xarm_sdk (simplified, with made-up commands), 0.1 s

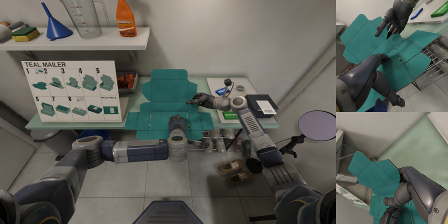R 610 -103 86, -5 99 -14, 91 -1 -40, 62, tips 15 8 124, 21 85 125, 4 86 125, -12 86 122, -28 88 109. L 476 -59 -11, 29 -2 -96, -95 7 -29, 96, tips 15 24 117, 21 -117 118, 3 -119 119, -13 -118 115, -28 -115 95. Base. Head 0 49. Camera 111 -1 562, 66 0 -75, 0 -100 0
right.set_servo_cartesian([610.1, -103.5, 86.3, -109.2, -64.6, 20.6])
right.set_gripper_position(548)
right.move_thumb(15.0, 8.4, 124.2)
right.move_index(21.2, 84.9, 125.1)
right.move_middle(4.0, 85.7, 125.0)
right.move_ring(-12.4, 86.1, 121.8)
right.move_little(-27.7, 88.5, 108.7)
left.set_servo_cartesian([476.1, -59.5, -11.3, -163.1, 0.0, -94.0])
left.set_gripper_position(850)
left.move_thumb(15.4, 23.7, 117.1)
left.move_index(21.4, -116.7, 117.6)
left.move_middle(3.5, -118.6, 118.6)
left.move_ring(-12.6, -118.1, 115.0)
left.move_little(-28.3, -114.5, 94.5)
base.move(0.0, 0.0, 0.0)
head.move(0.0, 48.8)

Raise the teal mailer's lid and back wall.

right.set_servo_cartesian([596.3, -102.2, 87.0, -123.9, -71.9, 34.8])
right.set_gripper_position(525)
right.move_thumb(15.1, 7.6, 125.0)
right.move_index(20.6, 79.6, 126.1)
right.move_middle(4.1, 85.1, 124.8)
right.move_ring(-12.4, 86.5, 121.7)
right.move_little(-27.7, 87.5, 108.7)
left.set_servo_cartesian([475.8, -59.4, -17.0, -164.8, -0.1, -94.1])
left.move_thumb(15.5, 23.3, 117.3)
left.move_index(21.5, -117.1, 117.0)
left.move_middle(5.5, -109.6, 121.6)
left.move_ring(-12.6, -118.3, 115.2)
left.move_little(-28.3, -115.0, 95.0)
base.move(-0.3, 0.0, 0.0)
